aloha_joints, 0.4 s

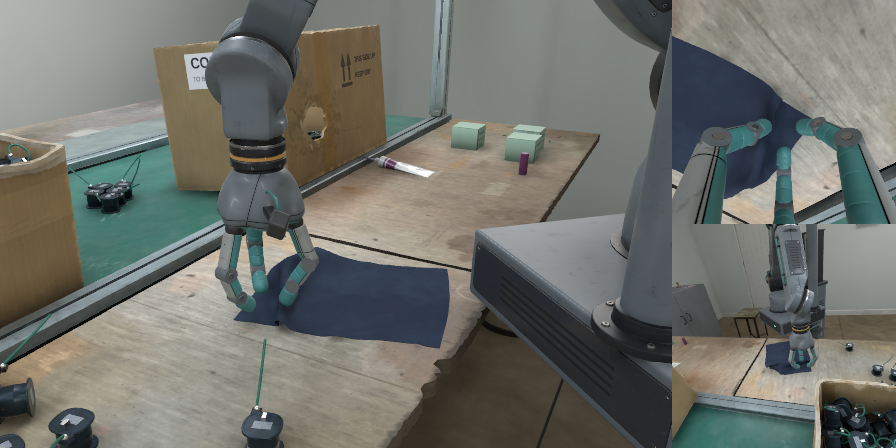R joints -68 41 112 -8 31 -2, 230 427 786, 0 -1 -100, 47 88 -1, 33, tips 0 -25 147, 21 12 147, -21 12 147. Torso joints 466. Camera -405 523 1115, 90 -26 -36, -27 -96 0
[-1.190, 0.719, 1.960, -0.139, 0.543, -0.029, 0.23, 0.000, -0.025, 0.147, 0.021, 0.012, 0.147, -0.021, 0.012, 0.147, 0.466]

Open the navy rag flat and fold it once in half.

[-1.191, 0.724, 1.956, -0.135, 0.535, -0.030, 0.16, 0.000, -0.018, 0.145, 0.014, 0.009, 0.145, -0.014, 0.008, 0.145, 0.466]
